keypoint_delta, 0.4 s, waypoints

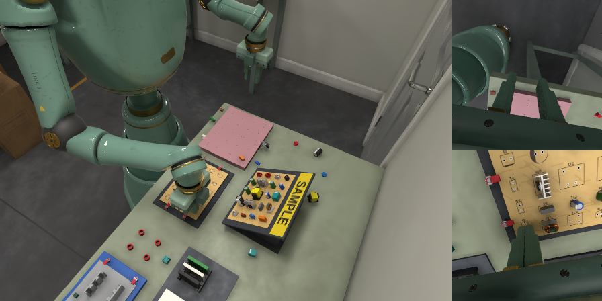R -77 748 391, 1 100 0, 51 0 86, 0. L 102 678 862, 0 100 0, 86 0 -51, 30. Base. Camera 1585, 1 79 62, 100 -1 0

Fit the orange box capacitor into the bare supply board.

R522469529494500491507500507 L500500500 B500500500
